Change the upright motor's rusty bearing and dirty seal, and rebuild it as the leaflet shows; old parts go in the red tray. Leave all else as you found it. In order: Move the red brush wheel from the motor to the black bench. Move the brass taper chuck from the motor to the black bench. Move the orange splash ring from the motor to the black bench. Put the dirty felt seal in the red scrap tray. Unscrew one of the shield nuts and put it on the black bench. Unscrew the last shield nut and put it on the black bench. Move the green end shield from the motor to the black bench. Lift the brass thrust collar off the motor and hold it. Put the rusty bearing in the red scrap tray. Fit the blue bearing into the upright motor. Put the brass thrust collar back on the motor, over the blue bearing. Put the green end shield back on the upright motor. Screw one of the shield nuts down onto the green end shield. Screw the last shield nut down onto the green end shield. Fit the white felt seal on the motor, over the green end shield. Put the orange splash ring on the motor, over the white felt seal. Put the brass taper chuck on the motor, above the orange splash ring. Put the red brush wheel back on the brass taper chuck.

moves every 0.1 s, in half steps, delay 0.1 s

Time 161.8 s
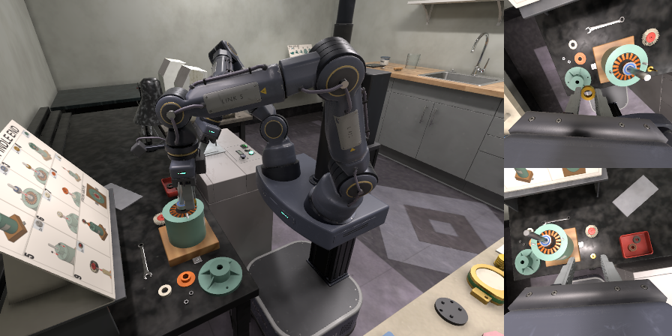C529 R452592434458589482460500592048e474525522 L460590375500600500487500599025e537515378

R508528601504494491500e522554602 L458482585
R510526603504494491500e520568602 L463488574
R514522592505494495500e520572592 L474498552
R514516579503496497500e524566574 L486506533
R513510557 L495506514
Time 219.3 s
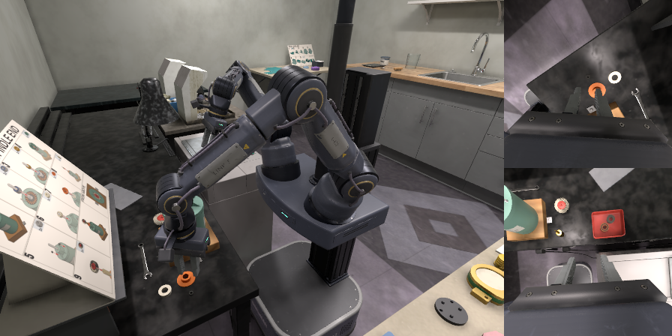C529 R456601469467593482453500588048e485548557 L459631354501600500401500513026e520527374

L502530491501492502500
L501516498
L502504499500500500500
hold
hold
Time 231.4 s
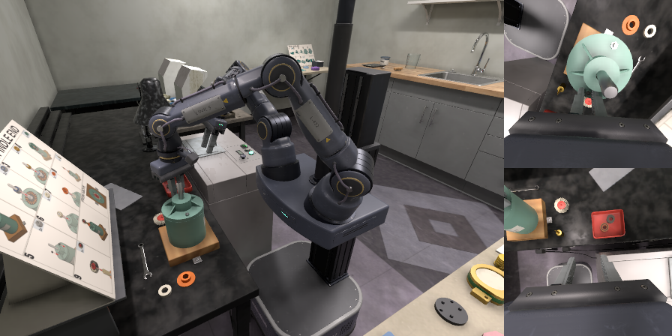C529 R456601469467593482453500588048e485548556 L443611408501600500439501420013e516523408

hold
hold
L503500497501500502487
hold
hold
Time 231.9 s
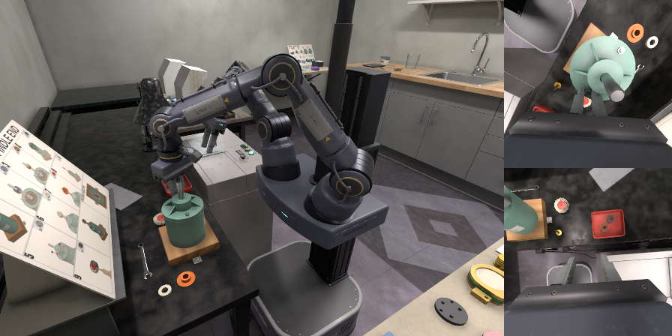C529 R456601469467593482453500588048e485548556 L443611407500600500447500415013e516523410

L502498499
hold
hold
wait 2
L502498499500536500500
L502498499500572500500
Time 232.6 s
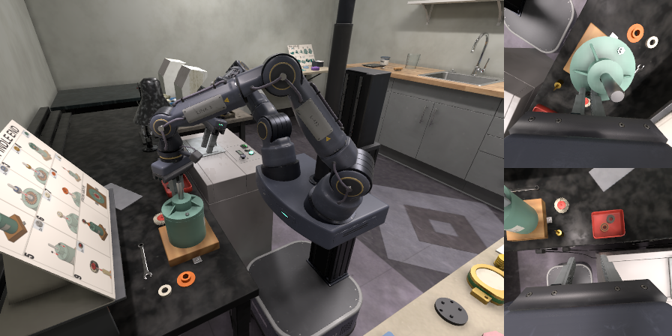C529 R456601469467593482453500588048e485548556 L443611407500600500445500417009e516523410

L502498499502598499500
L502498499502608499500
L502498499500612500500
L502498499500612500500
L502498499500614500500
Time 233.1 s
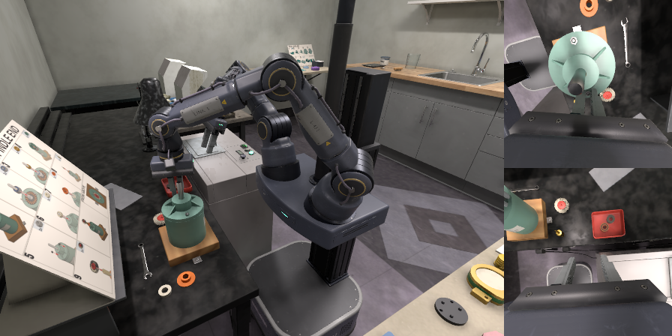C529 R456601469467593482453500588048e485548556 L443611407500600500400500494009e516523402

L502498499502616499500
L502498499502614499500
L502498499500612500500
L502498499501614502500
L502498499500614500500
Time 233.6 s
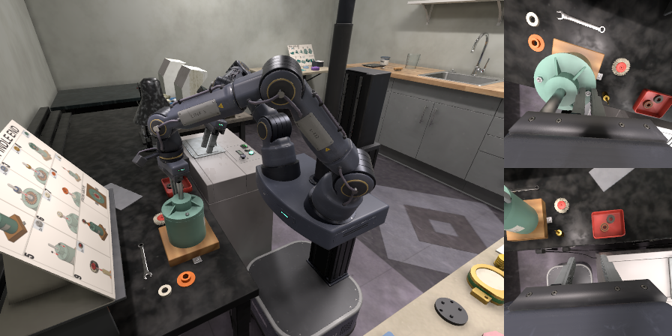C529 R456601469467593482453500588048e485548556 L443611407500600500446500584009e515525394

L502498499500612500500
L502498499500614500500
L502498499500614500500
L502498499502614499500
L502498499502614499500
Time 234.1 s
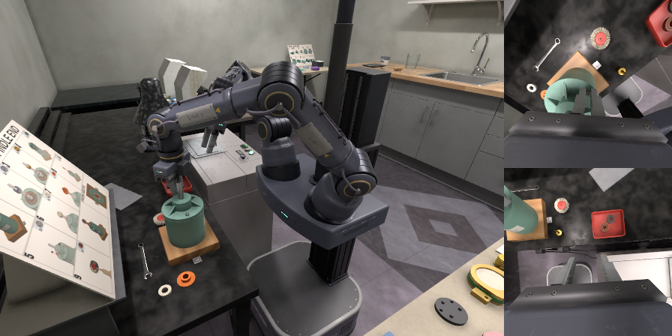C529 R456601469467593482453500588048e485548557 L443611407500600500555500584009e514528385

L502498499500612500500
L502498499501614502500
L502498499501614502500e494520469
L502498499500616500500
L502498499500614500500
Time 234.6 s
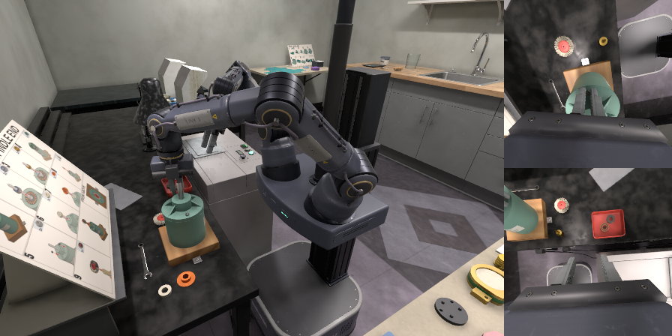C529 R456601469467593482453500588048e485548557 L443611407500600500600500506009e513531379

L502498499500614500500
L502498499502614499500
L502498499502604499500
L502498499501586502514
L502498499501552502504
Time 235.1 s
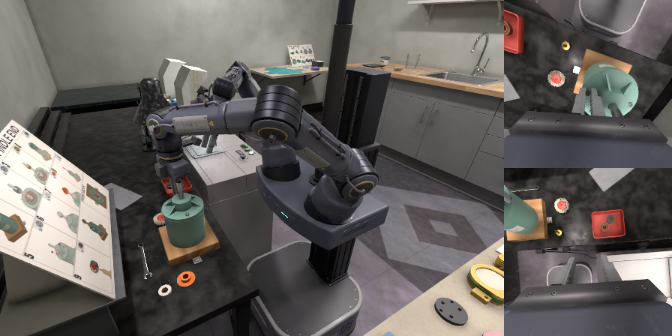C529 R456601469467593482453500588048e485548557 L443611407501600500560499420009e511536373

hold
hold
L502498499500500500500
hold
L504500499500494500500
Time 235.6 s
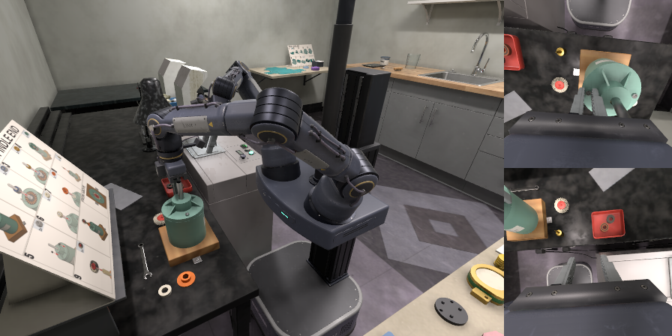C529 R456601469467593482453500588048e485548557 L443611408500600500547500412013e511537372

L502500499500464500500
L502498499500430500500
L502498499501406502500
L502498499501392502500
L504498499500390500500
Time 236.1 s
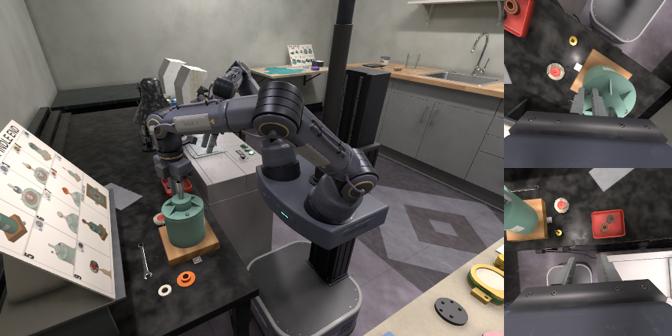C529 R456601469467593482453500588048e485548557 L443611407500600500586500449013e512535374

L507498504502388499500
L504498501501384502500
L501498498500384500500
L502500499500386500500e501490520
L502498499500386500500
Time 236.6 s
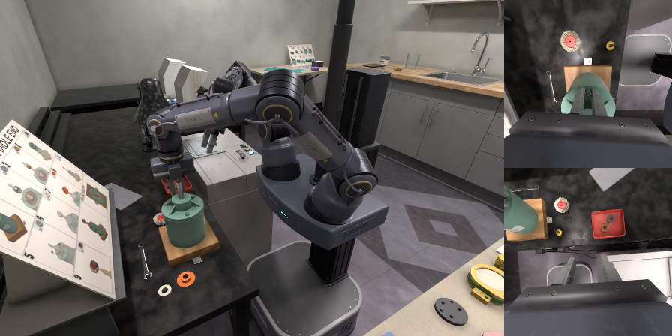C529 R456601469467593482453500588048e485548557 L443611407500600500588500548013e513530381

L504498499500388500500
L502498499500388500500
L502498499500386500500
L502498499500384500500
L502498499500384500500
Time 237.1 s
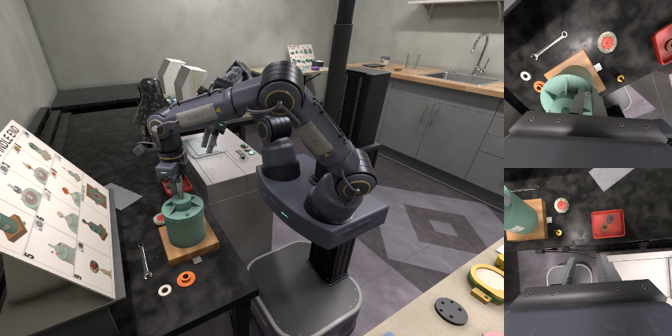C529 R456601469467593482453500588048e485548556 L443611407500600500503500600013e515527387

L506500498500388500500
L504498499500386500500
L504498499500384500500
L502500499500386500500
L502500499500388500500
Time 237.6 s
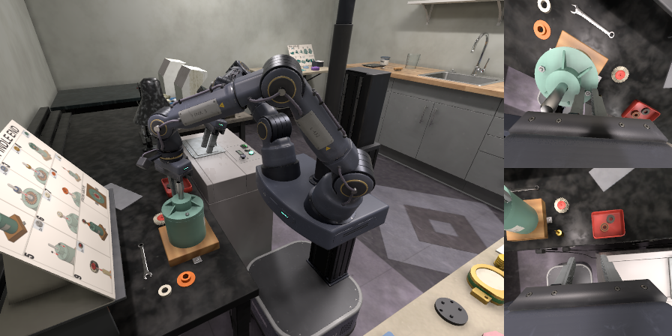C529 R456601469467593482453500588048e485548556 L443611407500600500415500552013e516524395

L507500502500386500500
L505500503499384502500
L502498499501386502500
L502498499500386500500
L502498499500396500500
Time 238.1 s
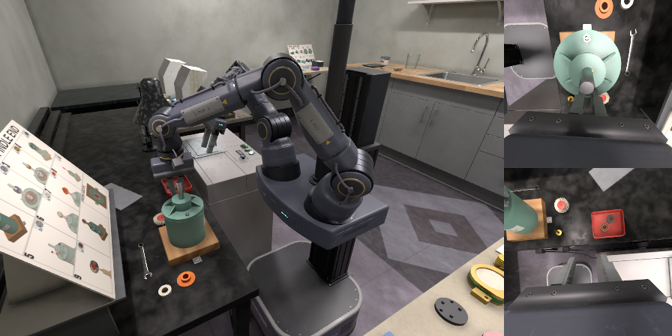C529 R456601469467593482453500588048e485548556 L443611407500600500412500453013e516523404

L502500499500412500500
L503498497501448502500
L504498499500480500500
hold
L502500499500500500487
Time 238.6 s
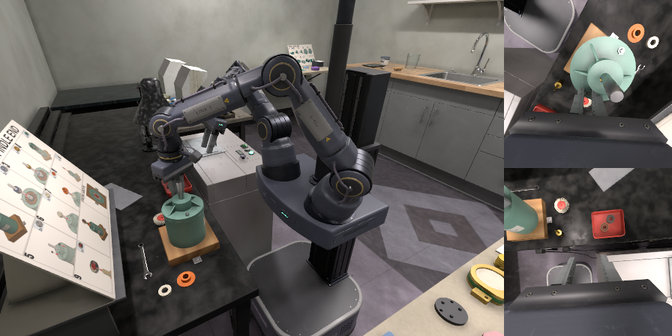C529 R456601469467593482453500588048e485548556 L443611408500600500447500415013e516524410

hold
hold
hold
hold
hold
L502498499500536500500
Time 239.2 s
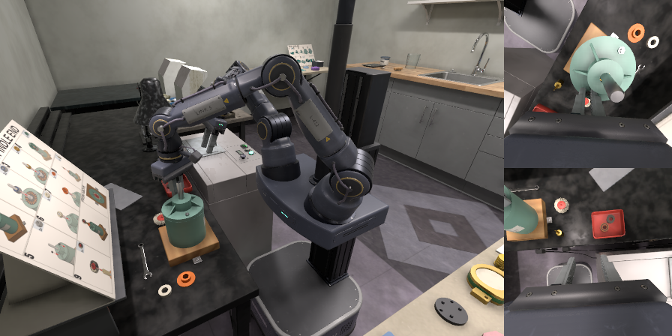C529 R456601469467593482453500588048e485548556 L443611407500600500447500415009e516524410

L502498499500574500500
L502498499500596500500
L502498499500606500500
L502498499501612502500
L502498499502614499500
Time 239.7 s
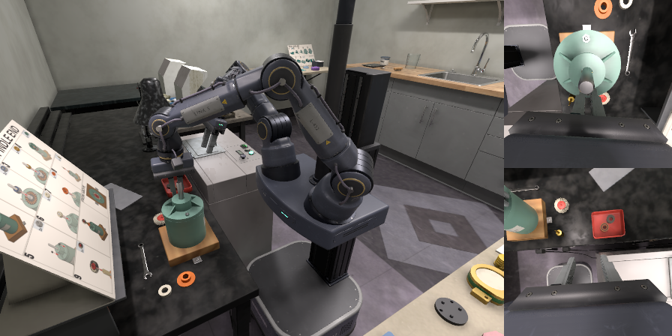C529 R456601469467593482453500588048e485548556 L443611407500600499403500474009e516524405

L502498499502614499500
L502498499502612499500
L502498499500614500500
L502498499500612500500
L502498499501614502500
